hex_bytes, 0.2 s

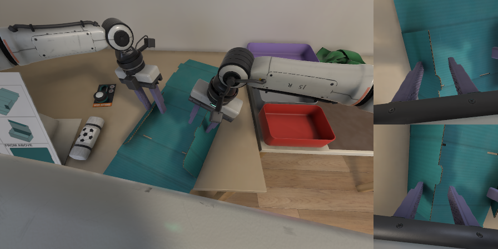R 45 477 300, -21 97 10, -88 -23 41, 54. L -112 479 371, 21 97 -9, 88 -23 -41, 55. Base. Head 12 58. Camera 542, 0 85 53, 100 0 0

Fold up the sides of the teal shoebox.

80184384F7C580880294A7F084685A7BB7F27FB936800800800800800
